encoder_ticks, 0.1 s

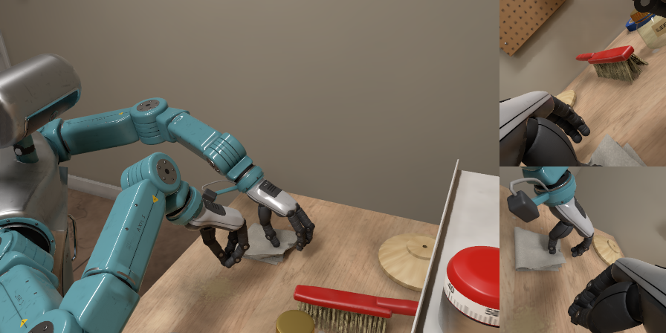R joints 140 74 -92 134 85 -87 60, 470 -281 91, 0 0 -100, 100 0 0, 0, tips 14 47 123, 22 51 125, 6 51 124. L joints 117 -8 -92 64 73 -46 36, 621 -207 32, 16 -17 -97, -66 71 -23, 42, tips 15 -19 125, 21 -75 125, 4 -76 125. Torso joints 129. Camera 330 -939 642, 25 84 -48, 95 -31 -5
3646,2889,1006,3573,3015,1062,2730,0,14,47,123,22,51,125,6,51,124,3380,1952,996,2778,2875,1522,2459,42,15,-19,125,21,-75,125,4,-76,125,129

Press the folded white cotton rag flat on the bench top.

3646,2889,1006,3573,3015,1062,2730,0,20,79,104,19,28,113,5,41,119,3382,1960,995,2797,2867,1519,2472,42,15,-18,124,21,-75,126,5,-76,125,129
